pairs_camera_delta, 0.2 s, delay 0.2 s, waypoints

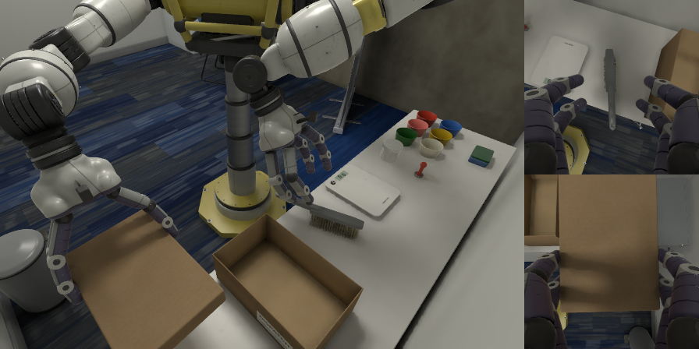R -311 182 653, 33 88 34, -71 47 -52, 193, tips 29 -114 234, 29 104 236, -29 107 236, -29 -115 231. L 137 17 855, 49 79 36, -46 59 -66, 127, tips 29 81 234, 29 -72 234, -29 -72 234, -29 71 234. Camera 754, 0 -74 -67

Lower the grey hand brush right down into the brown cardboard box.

R: position x=+0 y=+0 z=+0 rotation rx=+0.3 ry=-0.1 rz=+0.1 grip=-15 thumb thumb_x=+0 thumb_y=+26 thumb_z=+6 index index_x=+0 index_y=-45 index_z=+5 middle middle_x=+0 middle_y=-32 middle_z=+7 ring ring_x=+0 ring_y=+32 ring_z=+9 | L: position x=+30 y=+0 z=-25 rotation rx=+3.0 ry=-5.8 rz=+1.1 grip=-32 thumb thumb_x=+0 thumb_y=-16 thumb_z=+0 index index_x=+0 index_y=+19 index_z=+0 middle middle_x=+0 middle_y=+19 middle_z=+0 ring ring_x=+0 ring_y=-19 ring_z=+0
